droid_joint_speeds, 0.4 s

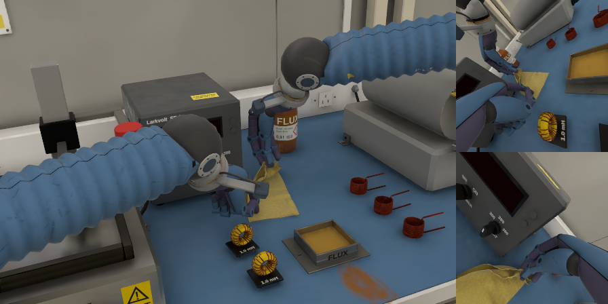R joints 110 28 -105 88 -111 58 -120, 898 -49 52, 0 0 -100, 99 16 0, 0, tips 14 36 144, 23 47 142, 6 47 142, -10 42 138. L joints 96 44 -90 110 67 -53 33, 751 80 9, 4 -3 -100, -77 64 -5, 0, tips 35 -90 107, 29 -119 141, 6 -31 68, -9 -29 62. Torso joints 225. Camera 144 291 463, 86 -29 -43, -35 -94 -5

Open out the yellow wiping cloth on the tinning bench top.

[-0.07, -0.15, -0.03, -0.18, -0.10, 0.06, 0.23, 1.00, 0.000, 0.000, 0.000, 0.000, 0.000, 0.000, 0.000, 0.000, 0.000, 0.000, 0.000, 0.000, 0.00, 0.03, -0.02, 0.07, -0.04, 0.00, 0.06, 1.00, 0.000, 0.000, 0.000, 0.000, 0.003, 0.002, 0.000, 0.000, 0.000, 0.000, 0.000, 0.000, 0.005]
